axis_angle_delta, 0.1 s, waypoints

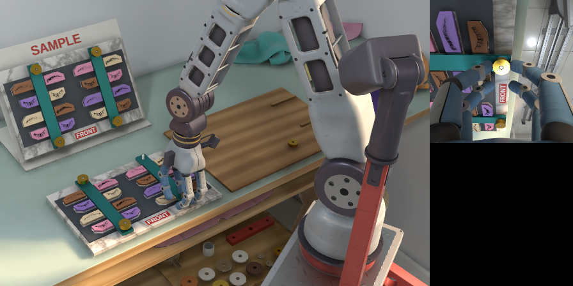R 655 23 44, 3 6 -100, -92 39 0, 23, tips 18 -19 147, 18 20 147, -18 19 146, -18 -19 147. Base. Camera 94 1056 1051, 34 -73 -59, -89 -46 5

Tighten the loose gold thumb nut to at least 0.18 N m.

position: -0.1 0.0 0.0; rotation: 0.00 0.00 1.00 1.9; gripper: 0.8; thumb: 0.0 0.2 -0.1; index: 0.0 -0.3 -0.1; middle: 0.0 -0.2 -0.1; ring: 0.0 0.2 -0.1
base: 0.0 0.0 0.0
